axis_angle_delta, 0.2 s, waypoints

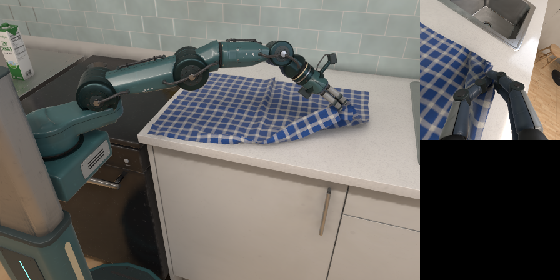R 440 -661 173, 18 -75 -63, -82 -47 32, 0, tips 0 -4 122, 10 2 123, -10 3 124. Camera -503 -665 699, 75 31 -58, 36 -93 -4

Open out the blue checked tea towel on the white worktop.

position: -6.6 -3.9 -4.4; rotation: -0.28 -0.12 -0.95 12.2; thumb: 0.0 2.7 -2.0; index: 0.0 -2.1 -1.4; middle: 0.0 -2.4 -1.5
